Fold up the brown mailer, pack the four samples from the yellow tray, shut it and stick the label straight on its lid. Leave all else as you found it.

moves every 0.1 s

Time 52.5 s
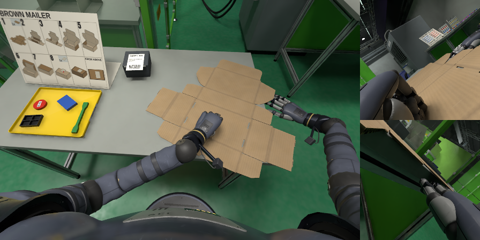C558 R616668361472587540437452560030t556603575i527644597m504653602r483645597l460623585e609611268 L540644335537580547451560437000t521456580i517450625m506456574r490460566l478461560e436631267

L500510500
L500511501i501503499
hold
L500512501i501504499
hold
Li500504499
Li500505498
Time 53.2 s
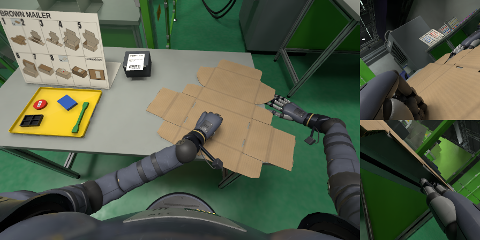C558 R616668362472587540437452560030t556603575i527644597m504653602r483645597l460623585e609611268 L540644335537580547451560437000t521456580i517450625m506456574r490460566l478461560e436631267

hold
hold
R501500501 Li501505498
R501498501500500499500 L499513501
R501496501501500499500
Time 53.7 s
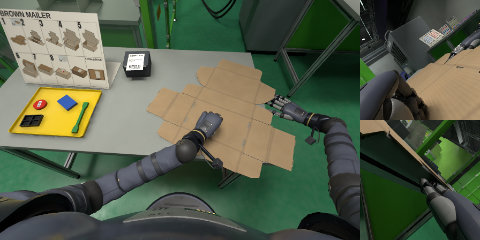C558 R616667361473587541436452560030t556603575i527644597m504653602r483645597l460623585e609611268 L540644336537580547451560437000t521456580i517451625m506456574r490460566l478461560e436631267

R501496502502500499500
R501495503
R501495503501500499500m500501499
R501496503501500499500
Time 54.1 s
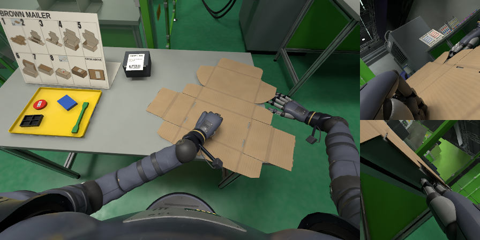C558 R616664362474587543435452559030t556603575i527644597m505653602r483645597l460623585e610611266 L540644336537580547451560437000t521456580i517451625m506456574r490460566l478461560e436631267

R501496503502499499500
R501496502
R501495503501500499500
R501496504501500499500
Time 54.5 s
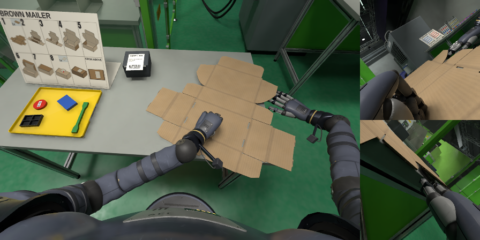C558 R617662363475586544434451557030t556603575i527644597m505653602r483645597l460623585e610611266 L540644336537580547451560437000t521456580i517451625m506456574r490460566l478461560e436631267

R500496504501500499500
R500495505501500499500
R500495505501500499500
R500495505502500499500m499501499
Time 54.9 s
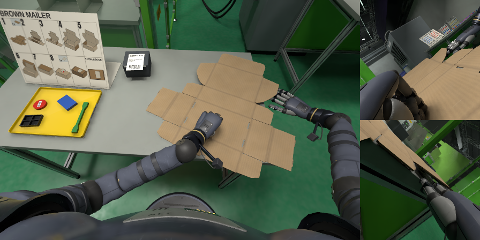C558 R616660365476585546433451556030t556603575i527644597m505653602r483645597l460623585e610611266 L540644336537580547451560437000t521456580i517452625m506456574r490460566l478461560e436631267

R499497504
R498498504m499501498
R497498505500499500500m499502497
R497498506m500501497
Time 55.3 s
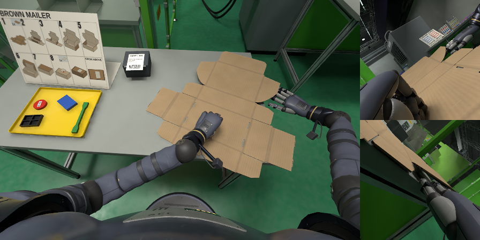C558 R615659366476585547433451555030t556603575i527644597m504654601r483645597l460623585e610611266 L540644336537580547451560437000t521456580i517452625m506456574r490460566l478461560e436631267

R497498505m500501499
R497498505501500500500 Li501504498
R496498505m500501499 Li500503498
R496498505m500499500
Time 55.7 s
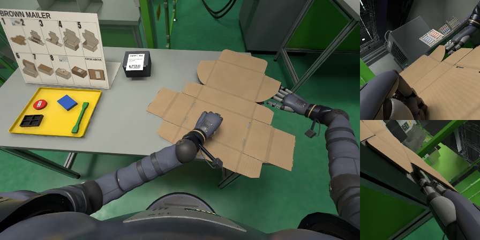C558 R614657368476584548433450554030t556603575i527644597m504654602r483645597l460623585e609611267 L540644336537580547451560437000t521456580i517452625m506456574r490460566l478461560e436631267

R496498505 Li500502499
R496499505
R496499504501499499500m501502499 Li500501499
R496499504m501502498 Li500501499
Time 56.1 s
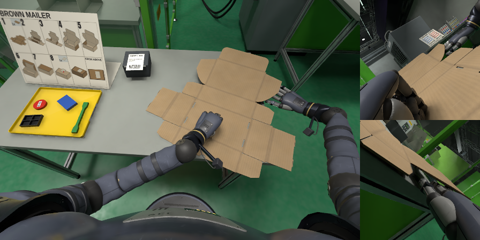C558 R612657369477584549432450554030t556603575i527644597m504653602r483645597l460623585e609611268 L540644336537580547451560437000t521456580i517451625m506456574r490460566l478461560e436631267

R496498504m501501499 Li500501499
R496498505 Li500500499
R497498505m500501499
R497498504m500501500
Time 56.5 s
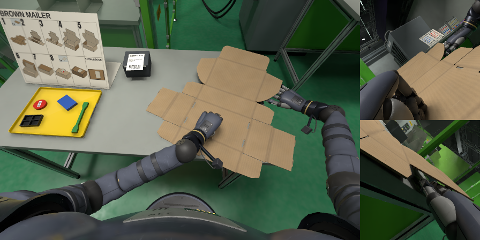C558 R611655371477584549432450553030t556603575i527644597m504653602r483645597l460623585e608611269 L540644336537580547451560437000t521456580i517451625m506456574r490460566l478461560e436631267

R496498504500499500500 Li500500499
R496499504m500501499
R496499505i501501499m500501499 Li500499500
R496498505m500501498
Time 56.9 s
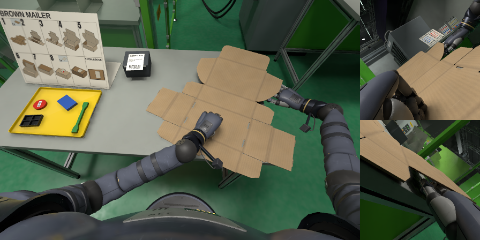C558 R609655373476584548431450553030t556603575i527644597m504654601r483645597l460623585e608611270 L540644336537580547451560437000t521456580i517450625m506456574r490460566l478461560e436631267

R496497505
R497498505500499500500i500501498m500499501
R497498505m500499500 Li500499500
R496498505i500500499m500499500
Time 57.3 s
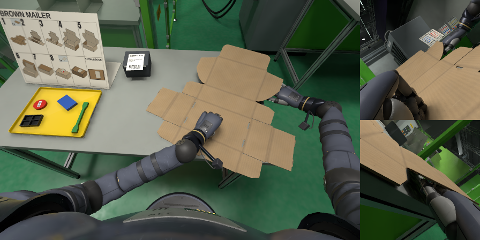C558 R607653374475584549431450552028t556603575i527642599m504651606r483645597l460623585e607610271 L540644335537580547451560437000t521456580i517450625m506456574r490460566l478461560e436631267

R496499505
R496498505m500504495
R496498505500499499500t501500500i500502496m500505494 Li500499500
R496498504i500503495 Li500499500
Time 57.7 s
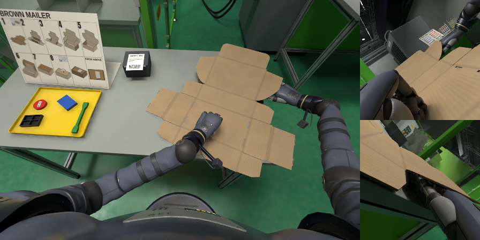C558 R606652376475584549430450551027t556603575i526641600m504650606r483645597l460623585e607610272 L540644336537580547451560437000t521456580i517449625m506456574r490460566l478461560e436631267

R496498504t499501499i500503495
R496498505t499501499i501504493m500499500
R495498505i501504493
R495498505499499500500t500501499i501502496 Li500501499
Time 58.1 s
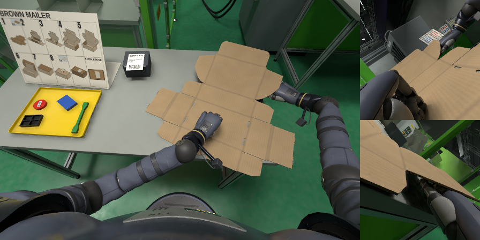C558 R604651377475584549430450551026t555604575i526642599m504648609r483645597l460623585e606610273 L540644336537580547451560437000t521456580i516447626m506456574r490460566l478461560e436631267

R496498504i501502496m500505493 Li500502499
R498499503500500500500i500501498 Li500502499
Rt501500499i500501499 L500512500
Ri500500499 Li500503499
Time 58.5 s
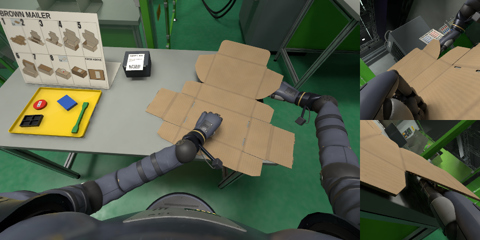C558 R603651378474584548430449550027t556604575i527642599m504650606r483645597l460623585e606610274 L540644336537580547451560437000t521456580i516447626m506456574r490460566l478461560e436631267

Rt500501499
R500499500i500502498
R500496499499500499500i500503497 Li501504498
R500491497499499499500t501499501i500503497e508497494
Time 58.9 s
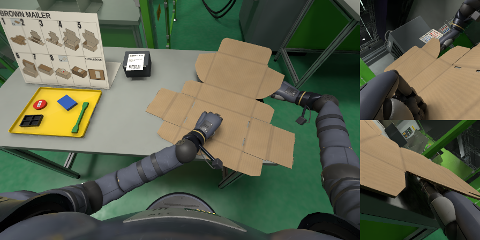C558 R603650377475584548429450550028t556604574i527643597m504650606r483645597l460623585e606610273 L540644336537580547451560437000t521456580i516448626m506456574r490460566l478461560e436631267

R500486495499498499500t500500501i500502497
R499483493499497499500t499500500i500500499m500499500 Li501505498
R497482491499497499500t500500499i500499500m500503496
R495482490498497500500t499501499i500499501m500504495 Li501505498
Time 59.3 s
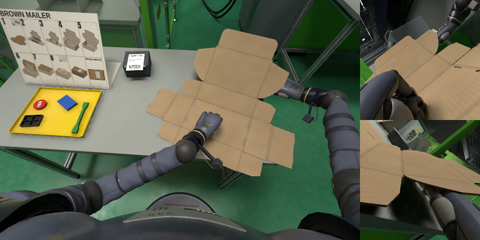C558 R602642374475585546426452548028t556603575i527643596m504648608r483645597l460623585e610609269 L540644336537580547451560437000t521456580i517448626m506456574r490460566l478461560e436631267

R494484490498497500500 Li501505498
R493485489499497499500t499502498 Li501505498
R493486488499497499500t501501498 Li501505498
R493486487499497500500t501501497m500499500 Li501505498
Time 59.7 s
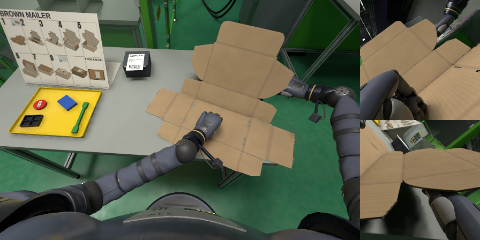C558 R599636368474586543424454546028t554604575i527643597m504650606r483645597l460623585e614608264 L540644336537580547451560437000t521456580i517448626m506456574r490460566l478461560e436631267

R494487487499497500500t502500497m500503496
R493489487499497499500
R493490485499497499500 Li501506498
R492491484499497500500t502500499
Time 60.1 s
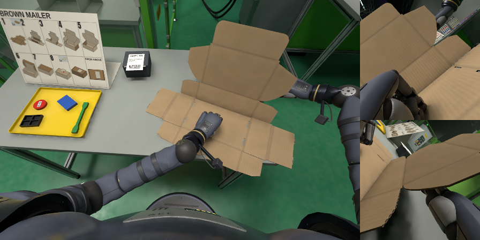C558 R596631363474587541421456543027t553604574i527643597m504650606r483645597l460623585e617607258 L540644336537580547451560437000t521456580i517449625m506456574r490460566l478461560e436631267

R492493485499497500500t504499499
R491496485499497499500t503500499
R491497484t504499499m500499500e507497485 Li501506497
R491498483500498500500t504499500m500503496
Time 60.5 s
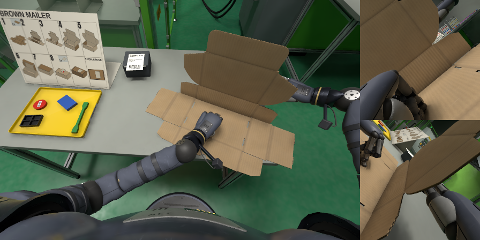C558 R592629356474588540419457541027t554605573i527643597m504650607r483645597l460623585e620606252 L540644336537580547451560437000t521456580i517449625m506456574r490460566l478461560e436631267

R491499483500498500500t503499500
R492501483499499499500t503499500
R492502482499499499500 Li501507497
R491503482
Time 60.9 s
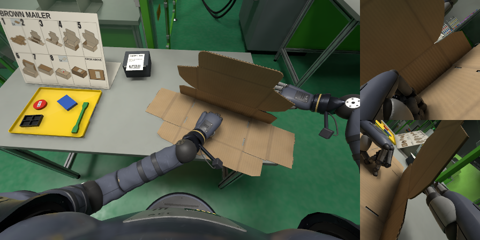C558 R588629346474589538418459540027t554604574i527643597m504650606r483645597l460623585e621606245 L540644336537580547451560437000t521456580i517449625m506456574r490460566l478461560e436631267

R492505483t503499500
R494506485500500499500
R495506489
R497504493499499499500
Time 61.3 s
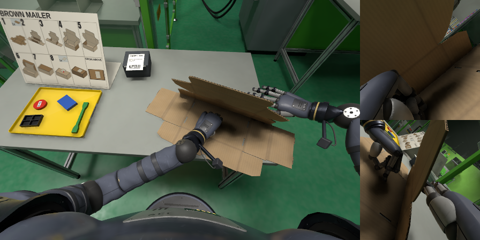C558 R585631341475589538418459540027t554604574i527643597m504650606r483645597l460623585e622606238 L540644336537580547451560437000t521456580i517449625m506456574r490460566l478461560e436631267

hold
R500502500t503499500
hold
Rt503499501 Li501507497
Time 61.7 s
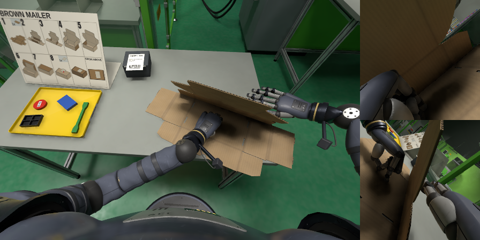C558 R585631340475589537418460540027t555604574i527643597m504650606r483645597l460623585e622606237 L540644336537580547451560437000t521456580i517449625m506456574r490460566l478461560e436631267

Li501507497
R501501502t503498501
R503499505501500500500t504498501
R505498509501500501500
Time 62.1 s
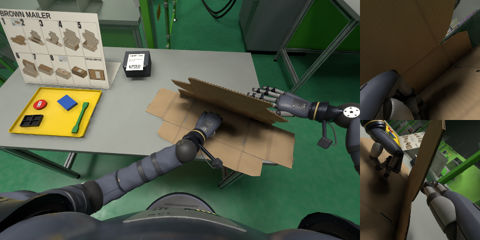C558 R585630341474589538418459540028t556603575i527643597m504650606r483645597l460623585e622606238 L540644336537580547451560437000t521456580i517449625m506456574r490460566l478461560e436631267

R507498513
R508497516501500501500
R509498518t502499500
R508499519501501501500
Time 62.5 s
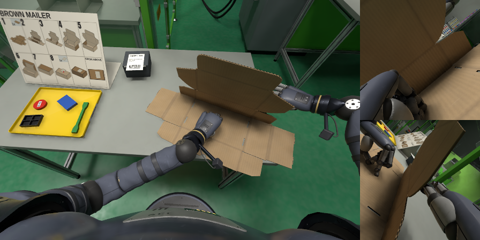C558 R589629348473588539419458540029t557603575i527643597m504650606r483645597l460623585e621606244 L540644336537580547451560437000t521456580i517449625m506456574r490460566l478461560e436631267

R508499519t501500500
R508500519
R509502519501501500500
R509504517501502501500t502499500
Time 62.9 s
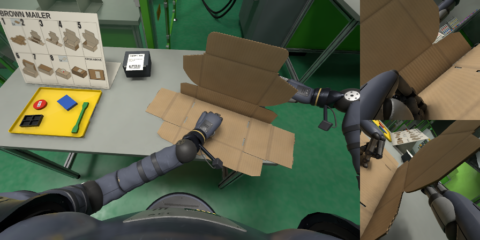C558 R592629356473587540420456540028t557603575i527643597m504650606r483645597l460623585e620606252 L540644336537580547451560437000t521456580i517449625m506456574r490460566l478461560e436631267

R507504513500502501500t501500500
R505503509
R503502505t500500499
Rt499501500
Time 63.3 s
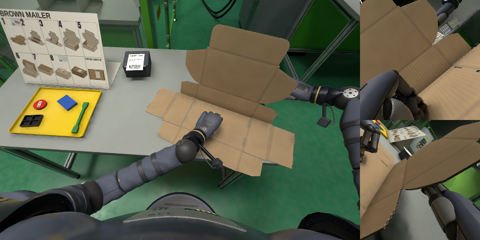C558 R594630359473587540420456542029t558603574i527643597m504650606r483645597l460623585e618607255 L540644336537580547451560437000t521456580i517449625m506456574r490460566l478461560e436631267

Rt497501500
Rt495502500
Rt497501500
Rt502500499
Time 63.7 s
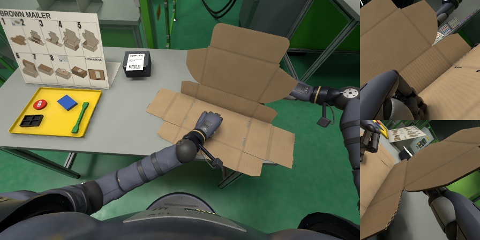C558 R594630359473587540420456542027t553605575i527643597m504650606r483645597l460623585e618607255 L540644336537580547451560437000t521456580i517449625m506456574r490460566l478461560e436631267

R501501501t504499499
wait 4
Rt502499500
hold
Rt503499500
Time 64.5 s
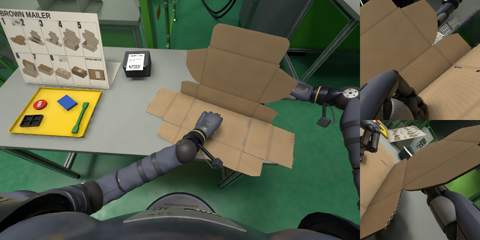C558 R594630359473587540421456542027t555604574i527643597m504650606r483645597l460623585e618607256 L540644336537580547451560437000t521456580i517449625m506456574r490460566l478461560e436631267

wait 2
Rt501499501
Rt502499501
hold
Rt501499500
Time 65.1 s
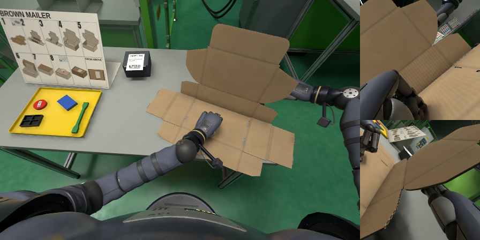C558 R594630359473587540421456542028t556603575i527643597m504650606r483645597l460623585e618607256 L540644336537580547451560437000t521456580i517449625m506456574r490460566l478461560e436631267

R502502503500501500500t500500499
R503502506t498501500
R504504509501501500500t495502500
R506505511501501501500t497502500
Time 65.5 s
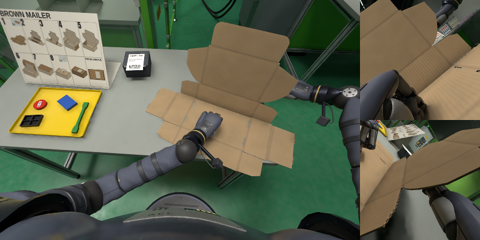C558 R595631361473587541421456543028t555604575i527643597m504650606r483645597l460623585e618607257 L540644336537580547451560437000t521456580i517449625m506456574r490460566l478461560e436631267

R507507512501502501500t502499499
R508508512
R507508511500502501500t499500499
R506508511500502501500t495502500
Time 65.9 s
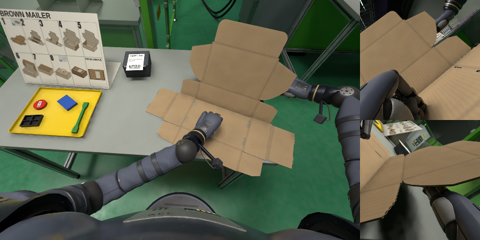C558 R598634366473586542423454544028t557603574i527643597m504650606r483645597l460623585e616607261 L540644336537580547451560437000t521456580i517449625m506456574r490460566l478461560e436631267

R505508510501502501500t503499499
R504507508t503499500
R502504505t503499500
hold
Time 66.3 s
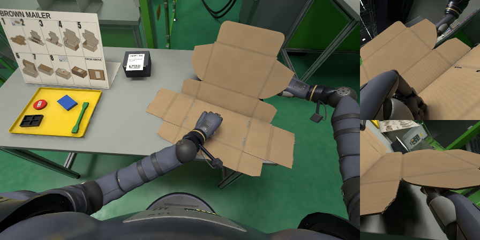C558 R600636369473586544424453545028t557604574i527643597m504650606r483645597l460623585e614608264 L540644336537580547451560437000t521456580i517449625m506456574r490460566l478461560e436631267

Rt499500500
hold
hold
Rm500499500
Rm500503496
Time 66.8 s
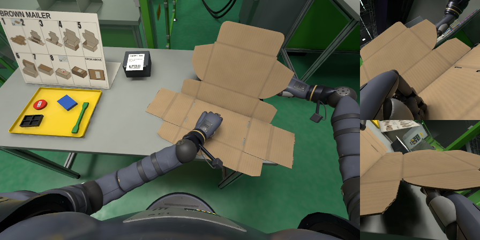C558 R600636369473586544424453545027t556604574i527643597m504648608r483645597l460623585e614608264 L540644336537580547451560437000t521456580i517449625m506456574r490460566l478461560e436631267

hold
hold
hold
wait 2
R499504501499499500500 L500509499
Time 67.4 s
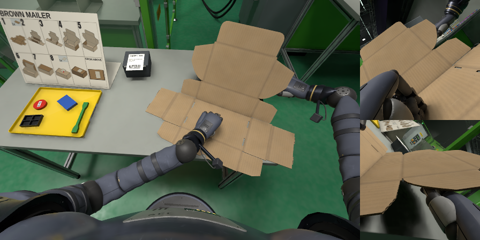C558 R600636369473586544424453545028t555604574i527643597m504650606r483645597l460623585e614608264 L540644336537580547451560437000t521456580i517449625m506456574r490460566l478461560e436631267

R498507501499498499500 L500505499
R495510501498497499500 L499501499495499504500
R493511501497496499500 L498498498491499507500
R493511501497495499500 L495498497489499508500i501504498
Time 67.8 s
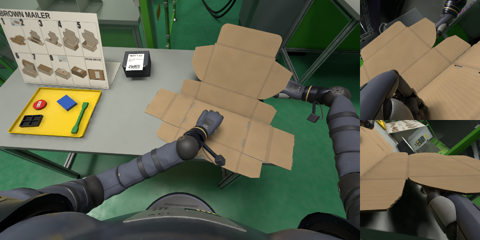C558 R597640369472587540422455543028t556604574i527643597m504650606r483645597l460623585e612608266 L539643335532585542449553433000t521456580i518454624m506456574r490460566l478461560e436630270

R492511501497495498500 L493498495488498509500i501503498
R492511499498497499500 L492499494488498510500
R492512497499498500500 L493499493488498509500
R492512494 L496501494487498509500i500501499
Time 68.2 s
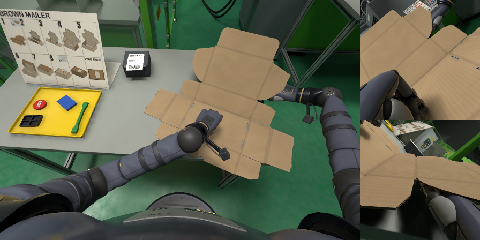C558 R594646368471589536419458540028t556604574i527643597m504650606r483645597l460623585e611608269 L535643332518595525445531422000t521457580i518456623m506456574r490460566l478461560e439629276

R493510492 L498502495487499509500i500500499
R494507493 L499504496490499508500i499499500
R496505495 L499505498493499506500i499498500
R497503498 L499506498i499497500e503498505
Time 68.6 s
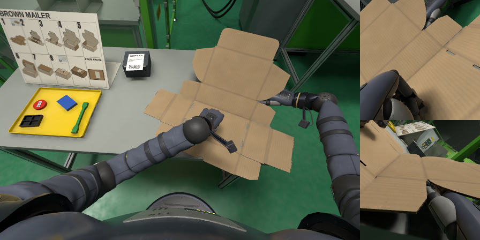C558 R592649365471589536419458540028t555604574i527643597m504650606r483645597l460623585e610610266 L535643330508599513444515419000t521457580i518455624m506456574r490460566l478461560e445627280

L499506499498500501500i499497501
Li499496501
Li499495501
Li499493502
Li499494501
L499507500i499493501
Rt501500500 L500509500i498491502
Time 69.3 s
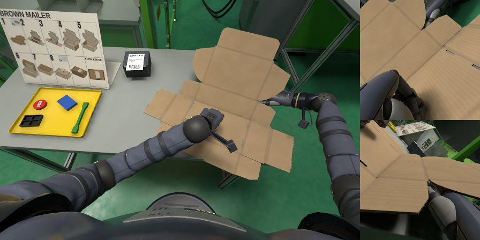C558 R591649365471589536419458540028t555604574i527643597m504650606r483645597l460623585e610611266 L535643330509599512443515419000t521456580i517453624m506456574r490460566l478461560e445627281

L500510500
L499511500i498490502
Li498490502
Li498489502
L500512501i498488502
Rt499500500
R501501501 Li498487503
Li497487503
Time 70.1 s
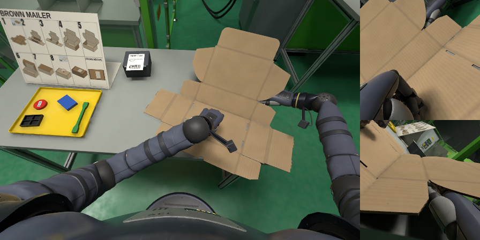C558 R592649366471589536419458540028t555604574i527643597m504650606r483645597l460623585e610611266 L535643330509599512444515419000t521456580i517453624m506456574r490460566l478461560e445627282

Rt499501500 Li497486503
hold
Rt501500500
L500512501i497486503
Li497485503
hold
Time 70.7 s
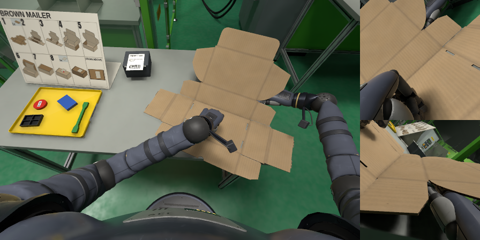C558 R592648366471589536419458540028t556604574i527643597m504650606r483645597l460623585e610611266 L535643330509599512443515419000t521456580i517452625m506456574r490460566l478461560e445627282

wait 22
R499501499
R496501496
R494500493499500499500e506500489
R493498491
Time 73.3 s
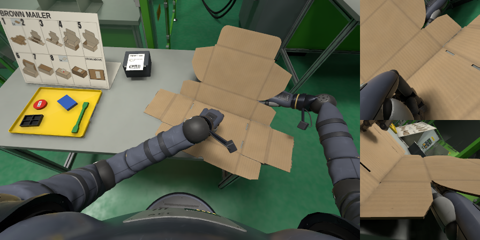C558 R590648364471589535419458540028t556604574i527643597m504650606r483645597l460623585e611611263 L535643330509599512443515419000t521456580i517452625m506456574r490460566l478461560e445627282

R494496490499499499500
R496493491499498498500
R496492491499497498500
R495493490499497499500
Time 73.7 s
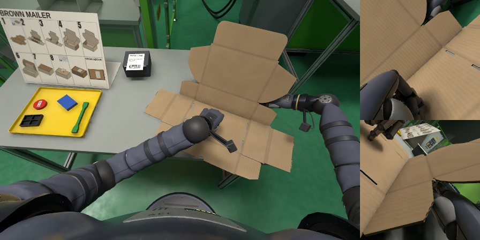C558 R587645359474590533416461539028t555604575i527643597m504650606r483645597l460623585e614610259 L535643330509599512443515419000t521456580i517452625m506456574r490460566l478461560e445627282

R495495489499497499500t501500499
R495497488498498498500
R495498488498499498500
R495500488499499498500t503499499
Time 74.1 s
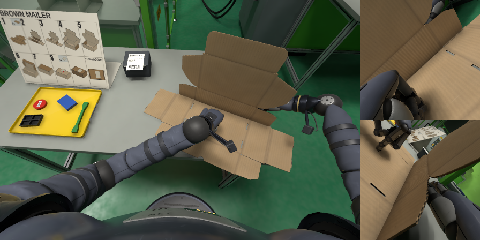C558 R585643353475592531414465537027t553604575i527643597m504650606r483645597l460623585e617609255 L535643330509599512443515419000t521456580i517452625m506456574r490460566l478461560e445627282

R496500488499500498500t504499499
R496501487498500497500t504499499
R496503488498500497500t505499499
R496505488499500498500t505499499
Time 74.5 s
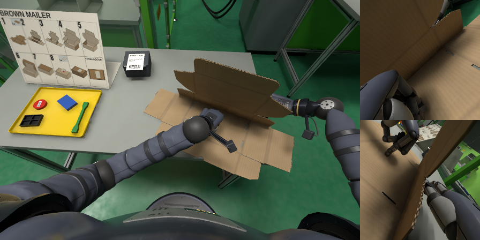C558 R583643348479593529413469538027t552605575i527643597m504650606r483645597l460623585e619608249 L535643330509599512443515419000t521456580i517452625m506456574r490460566l478461560e445627282

R496507488499500498500t506499499
R496508487499500497500t505499499
R496509488499500497500t508498499
R497510489499500498500t507498499
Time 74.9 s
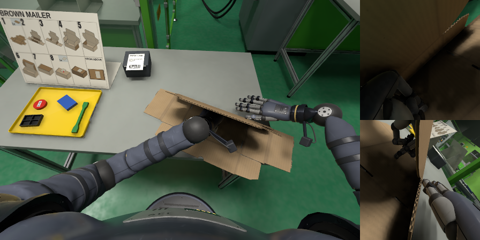C558 R581645342483595528413473540025t550606574i527643597m504650606r483645597l460623585e620607244 L535643330509599512443515419000t521456580i517452625m506456574r490460566l478461560e445627282

R497511491499499498500t509497500
R497510493t514494501
R497509495t517493501
Rt519492502
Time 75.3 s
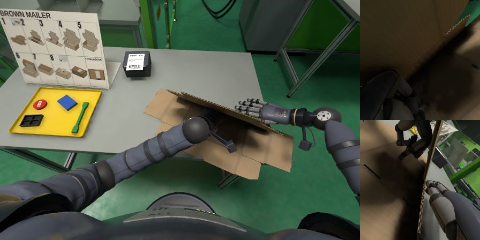C558 R581647339483595527413473541023t544608572i527643597m504650606r483645597l460623585e620607242 L535643330509599512444516419000t521456580i517451625m506456574r490460566l478461560e444627281

hold
Rt522491503
Rt523490503
Rt524489503
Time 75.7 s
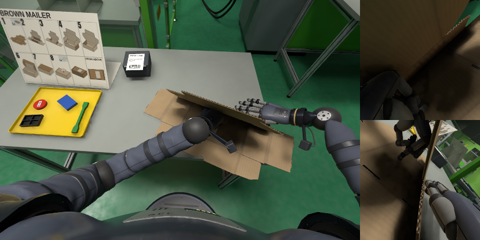C558 R581647340483595526413473542024t546608573i527643597m504650606r483645597l460623585e620607242 L535643330509599513444516419000t521456580i517451625m506456574r490460566l478461560e444627281

Rt522489503
Rt523488503
Rt525488503
Rt526487503
